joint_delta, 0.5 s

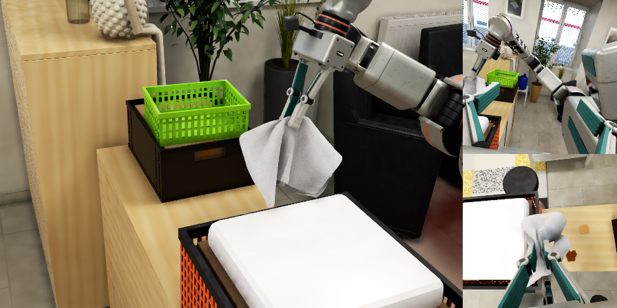R joints 129 34 -77 86 -130 128 0, 627 -205 1219, 41 8 -91, 16 -99 -1, 13. L joints 80 32 -12 127 -85 78 -15, 348 72 1329, -8 -99 -7, -100 8 -1, 144. Torso joints 206. Camera 1159 653 1662, -38 -80 -47, -91 41 4

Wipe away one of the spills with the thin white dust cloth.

R510515490507498512503494
